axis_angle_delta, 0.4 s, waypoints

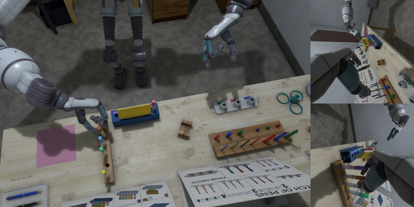R 822 -16 126, 62 35 -70, -50 87 -1, 11, tips 22 36 153, 23 81 155, 9 55 93. L 604 471 273, 74 21 -64, -27 96 0, 61, tips 21 -2 153, 21 -114 154, 8 -54 93. Base. Camera 1138 203 987, -44 1 -90, 1 100 1

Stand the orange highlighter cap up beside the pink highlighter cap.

right position: 0.0 0.0 0.0; gripper: 0.4; thumb: 0.0 0.6 0.0; index: 0.0 -0.6 0.0; middle: 0.0 0.0 0.0
left position: 0.0 0.0 0.0; gripper: 6.2; thumb: 0.0 0.0 0.0; index: 0.0 0.0 0.0; middle: 0.0 0.0 0.0
base: 0.0 0.0 0.0
